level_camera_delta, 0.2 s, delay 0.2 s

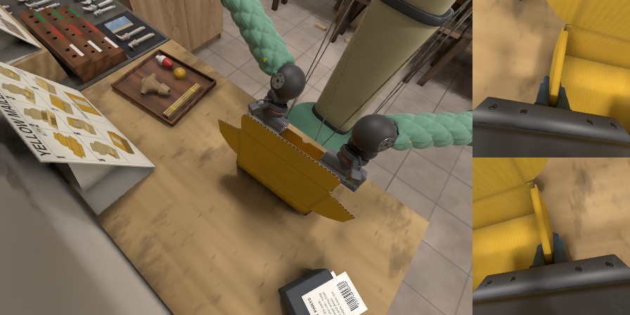R 80 588 348, -34 85 -40, -75 1 66, 10. L 260 587 197, -34 85 -40, -76 1 65, 9. Base. Camera 612, 4 89 46, 100 -5 0

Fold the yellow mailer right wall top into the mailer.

R498499499500501501499 L498502501500502501491 B500500500
